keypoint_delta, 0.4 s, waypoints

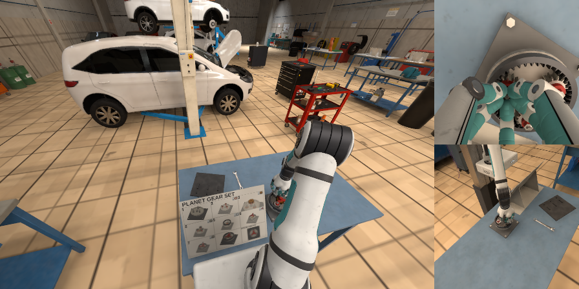R 370 790 511, 0 100 0, -19 0 -98, 8, tips 0 -12 145, 12 -2 146, 7 10 145, -7 10 146, -12 -3 145. Base. Camera 883, 0 63 78, 100 0 0

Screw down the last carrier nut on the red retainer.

R500500500496500492504500508t499503499i496503498m498498499r501495498l503499499 B500500500
